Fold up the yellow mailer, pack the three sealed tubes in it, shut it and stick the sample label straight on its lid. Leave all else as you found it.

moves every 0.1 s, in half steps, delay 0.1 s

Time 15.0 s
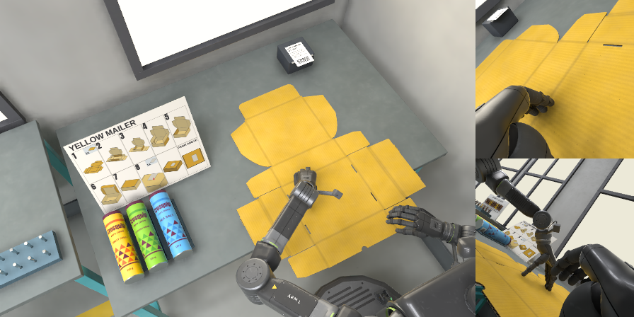C561 R617813349423559526445419520059t515510624i521584626m504585625r488585622l472587609e733776305 L553825390513599498487500401096t515512623i521394624m504397624r487393622l472396602e502767300

R459568479511494533500 Lm500493502
R447552529506496522500 Lm500492502
R452526558502498510500
R471508547 Lm499491501
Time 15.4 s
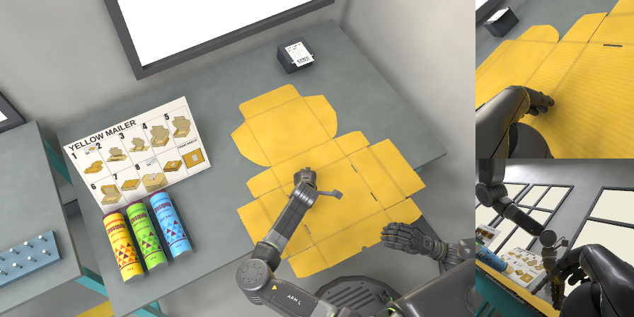C561 R609823343412539526463408511059t515510624i521584626m504585625r488585622l472587609e723789303 L553825390513599498487500401096t515512623i521394624m505396625r487393622l472396602e502767300

hold
R500500504 Lm499489500
Lm499488500
Lm499488499
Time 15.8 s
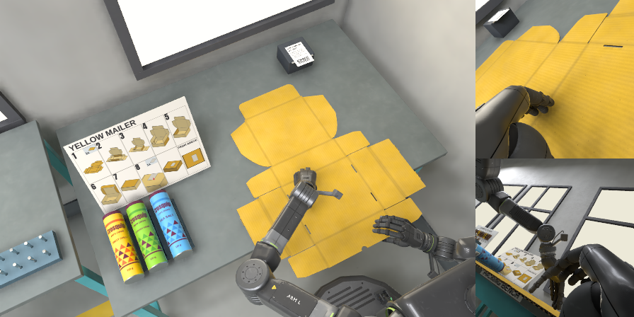C561 R606824348411538526464407511059t515510624i521584626m504585625r488585622l472587609e720793306 L553825390514599499487500401096t515512623i521394624m504397626r487393622l472396602e502767300

Lm499488499
Lm499488499
R499500507 Lm499487499
hold
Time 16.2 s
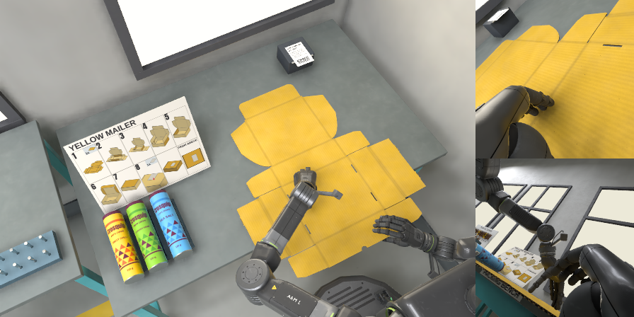C561 R606824348411538526464407511059t515510624i521584626m504585625r488585622l472587609e720793307 L553825390514599498487500401096t515512623i521394624m504391625r487393622l472396602e502767300

Lm498493499
hold
Lm498495500
L498526496
R493474508498496496500 Lm498496501
R486436518497492488500 Lm498497501
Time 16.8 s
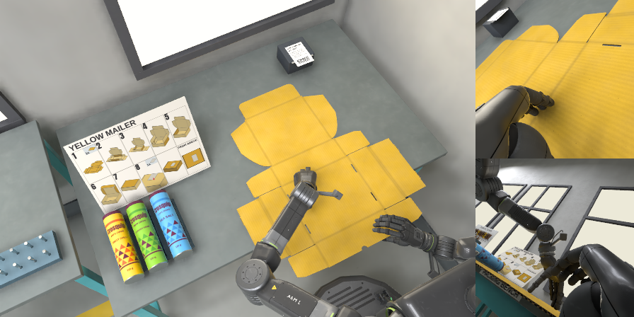C561 R606824349411538526464407511059t515510624i521584626m504585625r488585622l472587609e720793307 L553825390514599498487500401096t515512623i521394624m504390625r487393622l472396602e502768300

R477412531494486478500 Lm499498501
R471416538493482470500t499501500 Lm499499501
R465434547491484467500 Lm500500501
R461450553492492464500t498504501 Lm500503501
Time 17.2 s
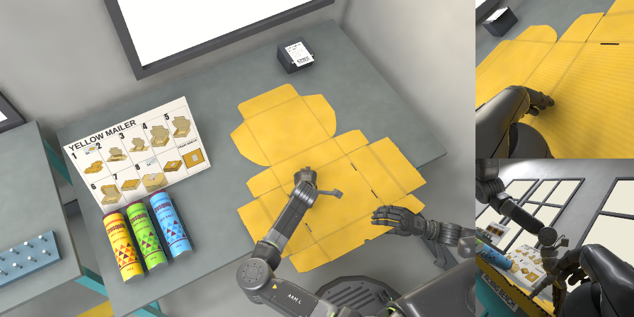C561 R603811352415550517451413511063t517506624i521584626m504585625r488585622l472587609e725786318 L553825390513599497487499401096t516513623i521394624m503387625r487393622l472396602e502767301

R460466556493502461500t498505501 Lm501504501
R460476556493508461500t497507501 Lm501505502
R462488555492514464500t495509500 Lm501507502
R464500554491520467500t494511500 Lt498500500m501508503
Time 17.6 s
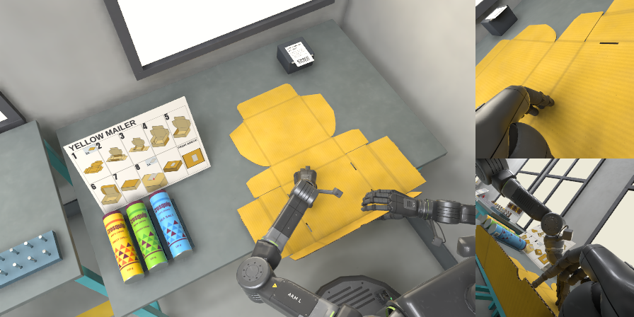C561 R596805363433573513429432517066t519504625i521584626m504585625r488585622l472587609e721779342 L553825391513599497487499401096t516512623i521394624m503387624r487393622l472396602e502767301

R465508554491524467500t494511500 Lm501510503
R466510551492524468500t493511500 Lm501511503
R472516548491526471500t493511499 L498526490489502501500m501512503
R477522546490530474500t493511499 Lt497500500m501513504
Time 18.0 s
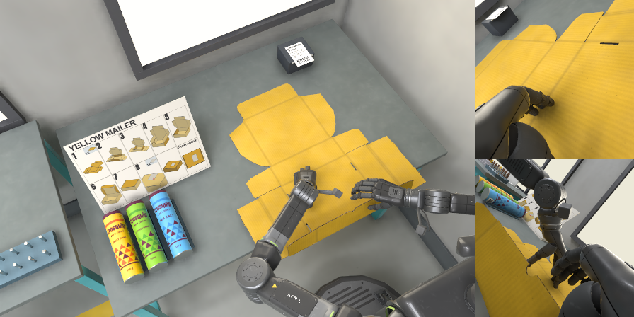C561 R592806371451586516420448531063t517507625i521584626m504585625r488585622l472587609e712783348 L553825391514599497487499401096t516512623i521394624m503387624r487393622l472396602e502767301

R481526544488532475500 Lm501515504
R481526540489534476500 L500524491t500499500m501516504
R484526536488534479500 Lt501500500m501517504
R489528534490536483500t497504499 Lm501518504
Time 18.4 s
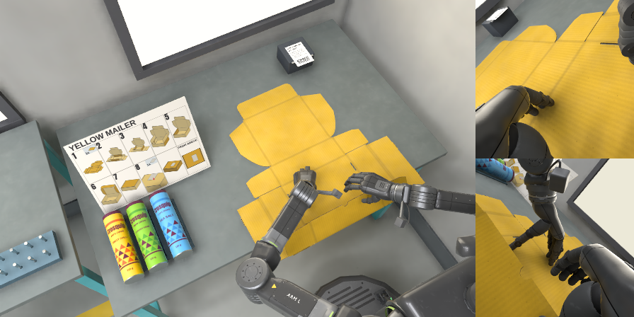C561 R589811379470594516421466551057t514512624i521584626m504585625r488585622l472587609e699791351 L553825391513599498487500401096t514512623i521394624m504387624r487393622l472396602e502767300

R493532532491534485500 Lt501501500m501519504
R493540532491530486500t497505500 Lm500520504
R493550532490524489500 Lm500522503
R493558532491516491500 Lm501523503
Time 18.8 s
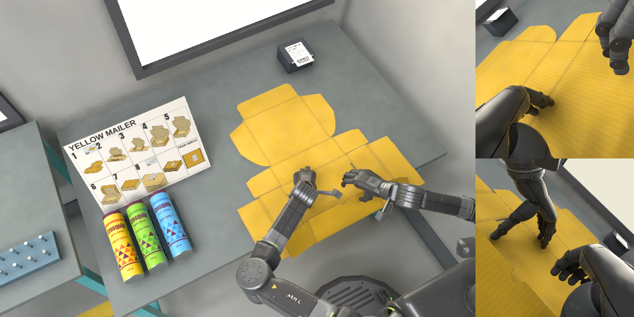C561 R588814383485598513433480572061t514508624i521584626m504585625r488585622l472587609e684797352 L553825391513599498487500401096t515513623i521394624m504387624r487393622l472396602e502767301

R497554526495508494500 Lm501525503
R500552520t499511501 Lm501526503
R513532499500504504500t500514501 Lm501527503
R529506473498508510500t500515501 Lm501528503
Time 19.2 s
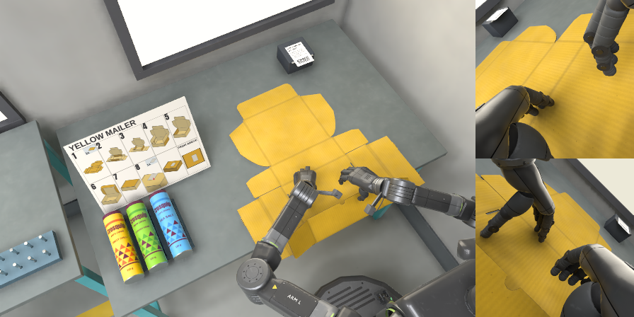C561 R587815385491599508437488577066t513503624i521584626m504585625r488585622l472587609e680797353 L553825391513599498487500401096t515512623i521394624m504388624r487393622l472396602e502767301

R537480452495510513500t501516501 Lm501529503
R539462436492508511500t501509500
R533450434486506504500t501503500 Lm501527502
R528444441481502498500t501500500
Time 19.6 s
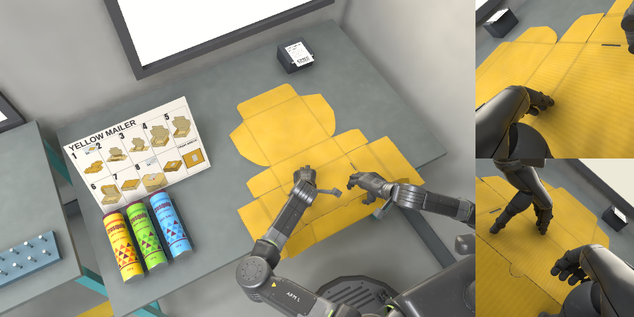C561 R595811375486599502442490581051t514518625i521584626m504585625r488585622l472587609e685799349 L553825392513599498487500401096t515512623i521394624m504394625r487393622l472396602e502767301

R524442476484498499500t501498500
R524444518492496502500t501496500 Lm500518502
R531458556502494504500t500494500 Lm499517502
R536470578509494505500t500494500 Lm499515503
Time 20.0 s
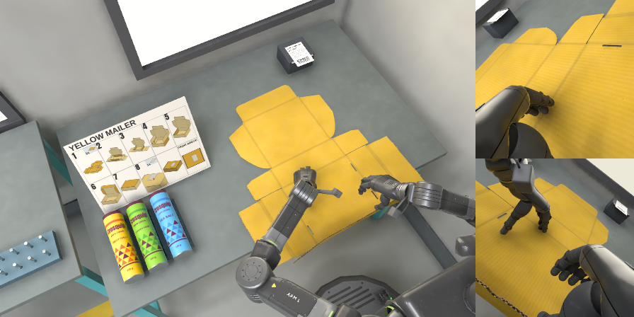C561 R599801370487599494442497581053t515516625i521584626m504585625r488585622l472587609e685797352 L553825391513599498486500401096t515512623i521394624m505400625r487393622l472396602e502767301

R541482584513492505500t500495500 Lm499514503
R541486584514492507500 Lm499512503
R530492561511494504500e551472501 Lm499511502
R513496529505498502500 Lm499510502
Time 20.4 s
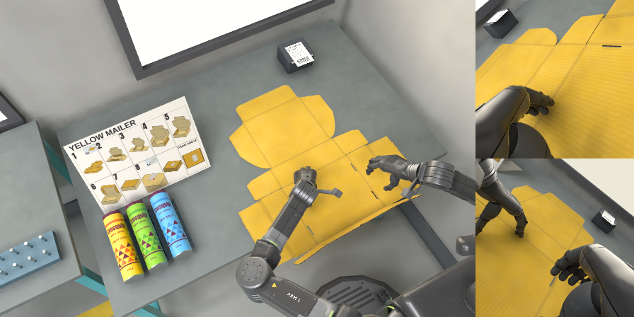C561 R607796387483599501438489578059t515510625i521584626m504585625r488585622l472587609e696790354 L553825391513599498486500401096t515513623i521394624m505400626r487393622l472396602e502767301

Lm499509502
Lm499508502
Lm499506502
Lm499505502
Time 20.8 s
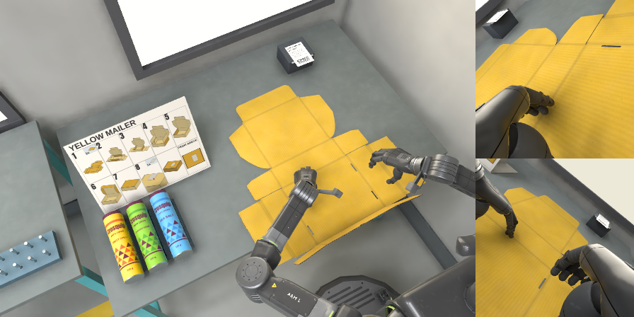C561 R609796390482598503437486577059t515510625i521584626m504585625r488585622l472587609e699788354 L553825391513599498486500401096t515513623i521394624m504399626r487393622l472396602e502767300

Lm499504502
R497500499
Lm500503502
R497500499 Lm500502502
Lm500501502
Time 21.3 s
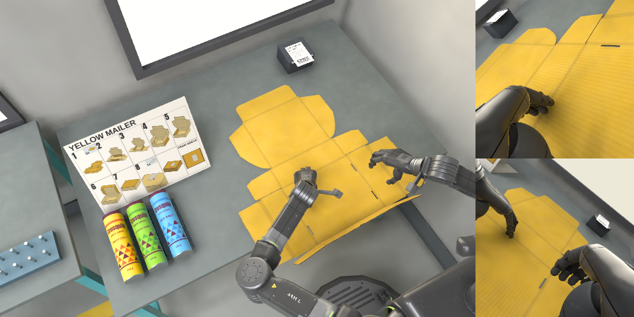C561 R609796390482598503437486577059t515510625i521584626m504585625r488585622l472587609e699788354 L553825391513599498486500401096t515513623i521394624m504398626r487393622l472396602e502767300

Lm499501502
Lm499500502
R500504513501498502500t500495500i500505500m500504500r500504500l501502501 L503520488487496500500m499499502
R509514549505492506500t500494500r500505500 L518490476489488501500
R520520586511486510500m500504500 L542468463492480502500m499499502e499494503
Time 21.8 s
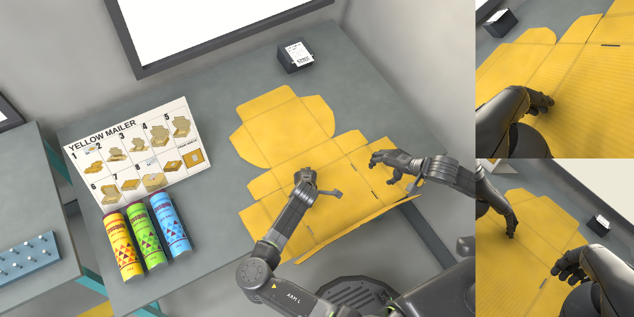C561 R609796391481598503437485576064t515508625i521587626m504587625r488587622l473588609e701787354 L554825390513599498488499401096t515513623i521394624m503395626r487393622l472396602e502767300

R530520603515484513500l500501500 L572462447500472504500m500502501e509508505
R532516602516484515500l499503499 L587474440508468507500m501499498e524528509
R532518602516484515500 L586494438512468508500m501499498e537546509
R528520597516484515500 L567506454513474505500m501498498e539546508
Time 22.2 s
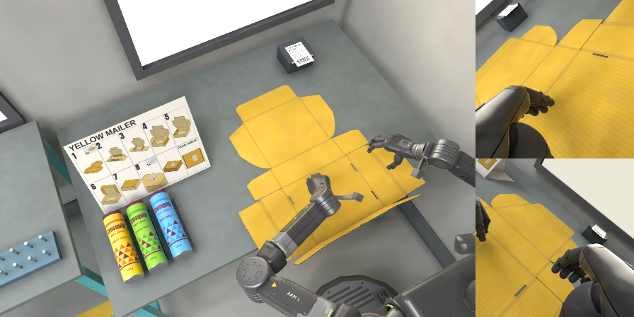C561 R614800412473596509431473567070t515504625i521589626m504589625r488590622l473590609e708783353 L567819380510599502507501400096t515512623i521394624m504395627r487393622l472396602e505772301

R520520590517482517500 L537522472514484502500e527540496
R509518582517480518500 L511532486517494503500
R498514572519480522500 L498534490527498505500
R489514562520480524500 L499524487531498505500
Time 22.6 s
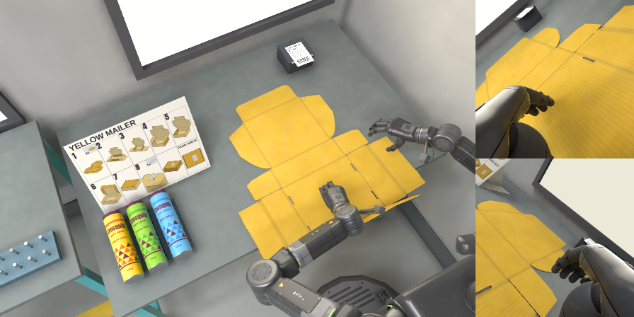C561 R616804430460590515426459554070t515504625i521589626m504589625r488590622l473589609e707781356 L574824376507599514517513402096t515513623i521394624m504393625r487393622l472396602e509779298

R487518557520480524500 L499514489521498503500
R488516559520478524500 L499508494
R488516561520476524500 L499508498
R487516561520478524500 Lm500501500
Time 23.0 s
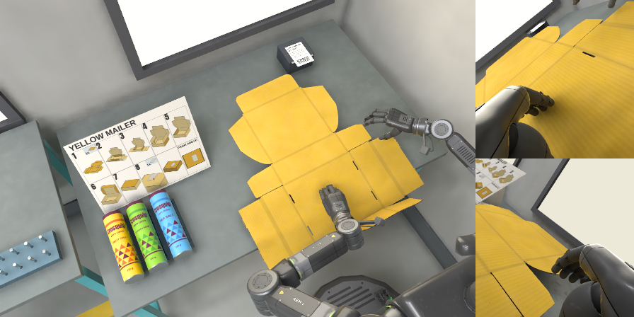C561 R614807441445582519428443539070t515504625i521589626m504589625r488590622l473589609e698786358 L574825375505596527517525405096t515512623i521394624m504393625r487393622l472396602e509782295

R486520555519480522500
R484528543516482519500 Lt501499500
R486544522 Lm500501501
R491552504
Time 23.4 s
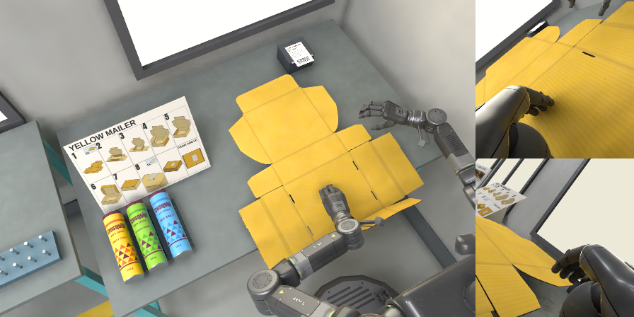C561 R610810452430569518434428521070t515504625i521589626m504589625r488590622l473589609e679786366 L574825375505596526518525405096t515513623i521394624m504393625r487393622l472396602e509782295

R496536497 Lm500502501
Lt501498501
R502500499502500499500
Lt501498501
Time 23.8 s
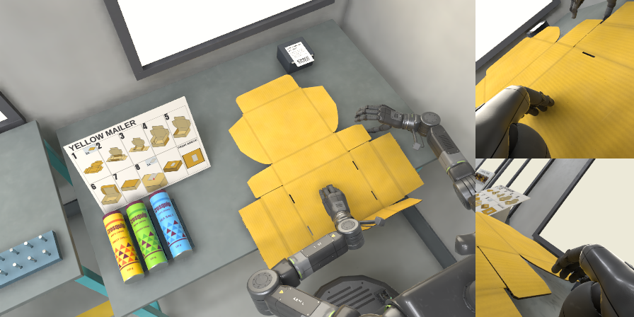C561 R609817452429568518435427519070t515504625i521589626m504589625r488590622l473589609e673785368 L574825375505596526518525405096t515513622i521394624m504393625r487393622l472396602e509782295

hold
hold
hold
R499496498 Lt501498500
R501496497
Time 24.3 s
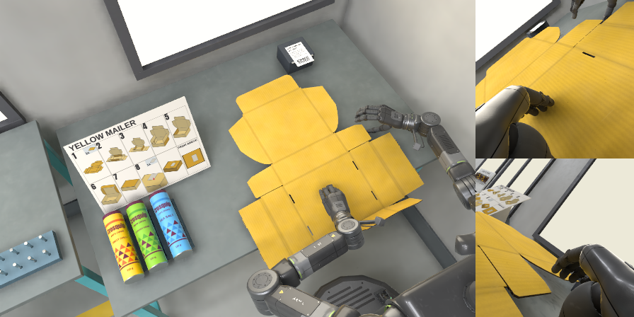C561 R609818452429568519435427519070t515504625i521589626m504589625r488590622l473589609e673785368 L574825375505596526517525405096t515513623i521394624m504393625r487393622l472396602e509782295

R501496497 Lt502497501
hold
Lm500503500
R500498500
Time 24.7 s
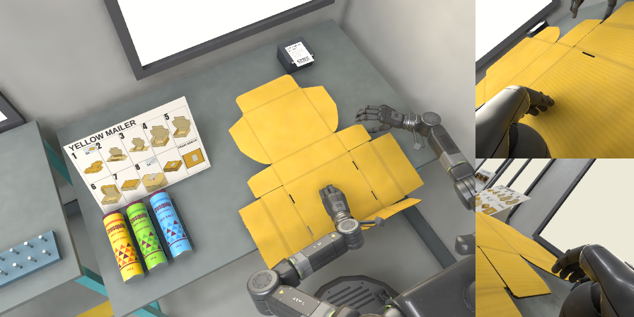C561 R609817452429568519434427519070t515504625i521589626m504589625r488590622l473589609e674785367 L574825375505596526517525405096t515513623i521394624m504393625r487393622l472396602e509782295

Lt502496501
R482498491
R461498478 Lt502495501
R446500470
R445498473500498500500 Lt502494501
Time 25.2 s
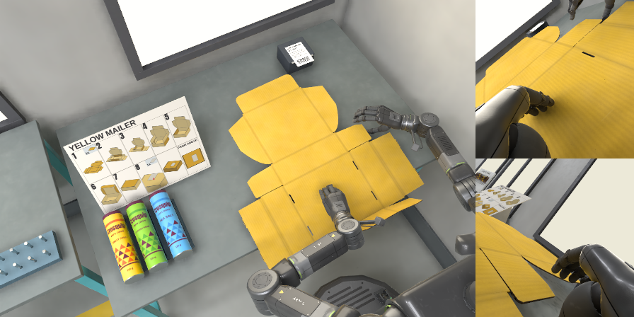C561 R606817451429568518434427519070t515504625i521589626m504589625r488590622l473589609e673787366 L574825375505596526517525405096t515513622i521394624m504394625r487393622l472396602e509782295

R458496480499488498500 L498508501493500499500
R475490489499474494500 L497508504481502498500t502496501
R489488496499476494500t501501500 L497508508473502495500
R496492500 L498506510471502494500m500503501
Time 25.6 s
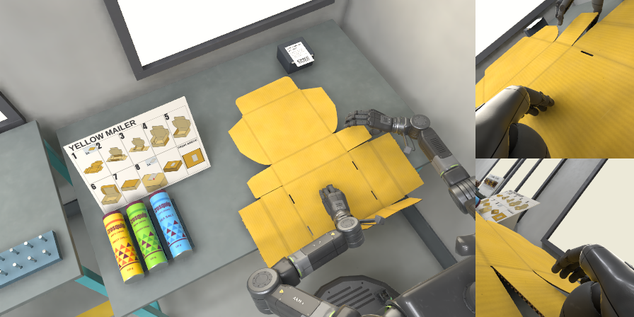C561 R598817446429569513432428513070t514503625i521589626m504589625r488590622l473589609e669786367 L574825375505598521517520403096t516511623i521394624m504393625r487393622l472396602e509781296

Rt501501500 L499506507479502497500e502480523
R502496499500498500500
Lm501501501
hold
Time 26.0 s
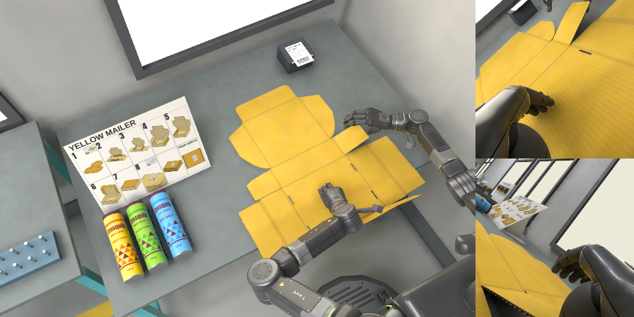C561 R598816446430570508430429510070t515504625i521589626m504589625r488590622l473589609e668783370 L573825376508600506516505401096t517512623i521394624m503395625r487393622l472396602e509777301

Lm501500501
Lt499496500
Rt501501500
Lm501499500
hold
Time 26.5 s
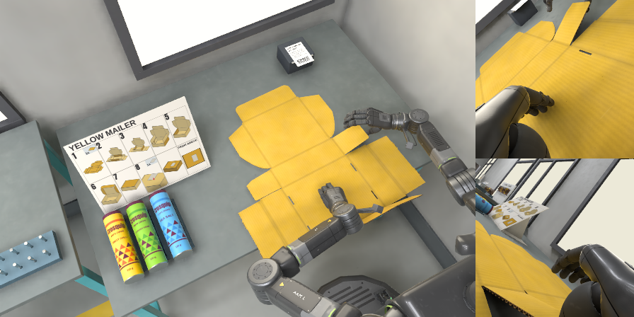C561 R598816446430570508430429509069t515504625i521589626m504589625r488590622l473589609e667783370 L573825376508600506516505401096t516511622i521394624m503395626r487393622l472396602e509777301

R496494497501498497500t501500500i500497500m500496500r500496500l500498500 L500506500497502499500t499497501m502499500
R487480491506490489500t500499500i500496500m500495500r500495500l500497500 L500512500488502497500
R478468486510480480500m500495500r500495500l500498500 L501516502482502495500
R475462483513476476500i500496500m500495500r500495500l499501499 Lt499499501
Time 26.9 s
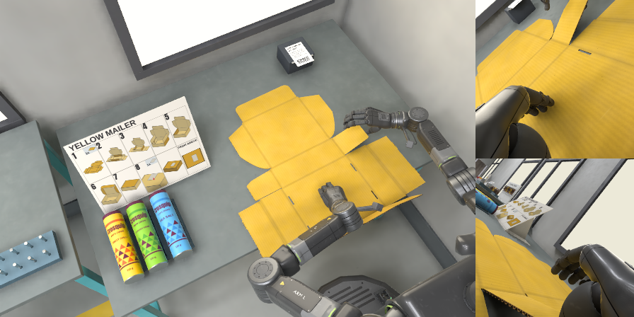C561 R596813445434575506425434502066t515503624i521585626m504585625r488585622l474583611e668781371 L574825376509600502516501401096t515509623i521394624m504395625r487393622l472396602e510776302

R476466482515476475500i500496500m500495500r500495500l499503498 L500518496490502498500t500503500
R474474481515478475500i500496500m500495500r500495500l499503498 Lm502498501
R471480480516480473500i500495500m500495500r500495500l499508498
R468484479518480472500i500495500m500495500r500495500 Lt500501500
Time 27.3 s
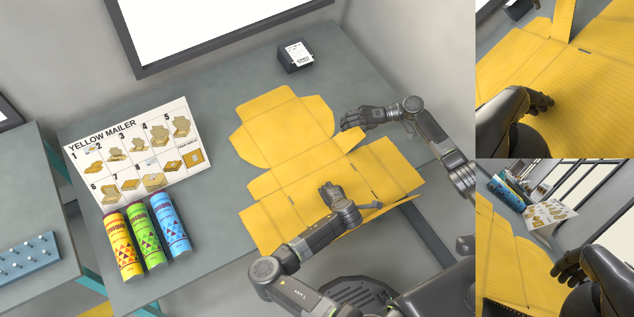C561 R591808441447585505416449484062t515503624i521581626m504579625r488580622l473583611e667776374 L574825376508600502516500401096t515512623i521394624m504395624r487393622l472396602e510776303

R468484479519482474500i500495500m500495500r500495500e497478517 Lm502497502
R468486478519482474500i500495500m500495500r500495500
R468488479519486474500i500494500m500495500r500495500
R468494478521488475500i500494500m500495500r500495500 Lm502497502
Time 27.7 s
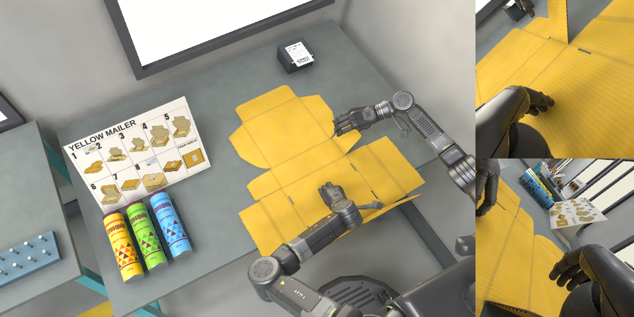C561 R587806438461591511411466469056t515503624i521575626m504573625r488574622l473590609e666773377 L574825376508600502516501401096t515512623i521394624m504395625r487393622l472396602e510776303

R468498479523490474500i500494500m500495500r500495500 Lm502496501
R468502479525492473500i500494500m500495500r500495500
R472500482522494476500i500494500m500495500r500495500
R482500489514496487500i500494500m500495500r500495500
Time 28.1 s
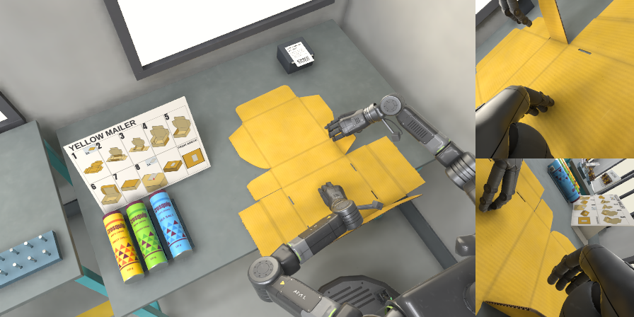C561 R580806433479594525409490459048t515503624i521567626m504567626r488567622l472590609e664771378 L573825376508600502516501401096t515512623i521394624m504395625r487393622l472396602e510776303

Ri500494500m500495500r500495500 Lm502495501
Ri500494500m500495500r500495500
Ri500494500m500495500r500495500
Ri500493500m500494500r500495500
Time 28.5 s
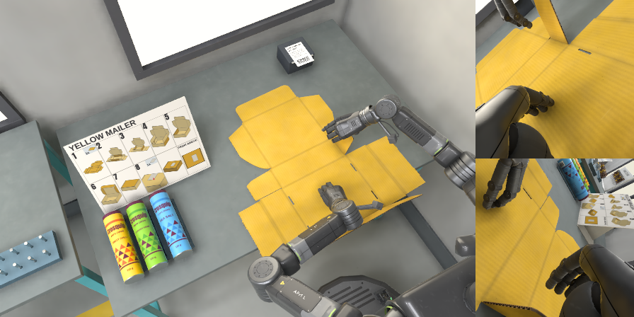C561 R579806433480594527409493458042t515503624i521560626m504561626r488562622l472590609e664771378 L573825376508600502516501401096t515512623i521394624m504395626r487393622l472396602e510776303

Ri500493500m500494500r500495500
Ri500493500m500494500r500495500 Lm501495500
Rm500494500r500494500 Lm501494500
Rt500507500i500496498m500499499r500492500
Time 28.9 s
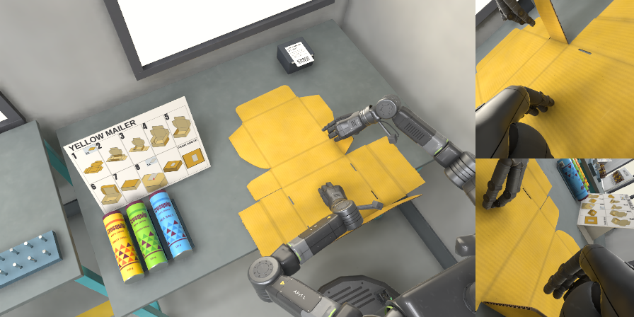C561 R580806433480594527409493458035t515503624i521553626m504554626r488556622l472590609e664771378 L574825376508600502516501401096t515512623i521394624m504394626r487393622l472396602e510776303

Rt501518499i499492496m500498497r500493500
Rt501530497i499488494m500496497l500499500 Lm502494500
R499502503t502533494i499487493m500494496
Rm500495498l500499500
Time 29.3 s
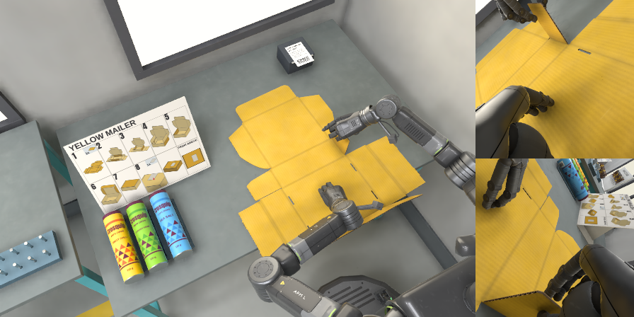C561 R580806433480594527409493458003t516527623i520541621m504549622r488548622l472589609e664771378 L574825376508600502516501401096t515512623i521394624m504394626r487393622l472396602e510776303

Rt502522493i499488495m501489498r500499500l500498501
Rt502519494i499487494l500497501 Lm502494499
Rt502520493i499485493l500498501
Rt502525491l501500500
